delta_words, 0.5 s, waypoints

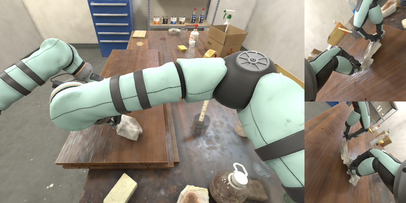R -118 351 269, 0 100 0, 36 0 93, 0, tips 16 32 105, 19 45 105, 6 40 106. L -165 343 366, 0 100 0, -100 0 -9, 0, tips 12 -34 105, 19 -41 105, 3 -37 104. Camera 482, 0 69 73, 100 -1 0

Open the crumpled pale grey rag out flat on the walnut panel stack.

R right 9 up 64 away 45 ccw 24 open 1t500522490i498488495m498492496 L left 30 up 65 away 22 ccw 26t503478491i496516492m501504498
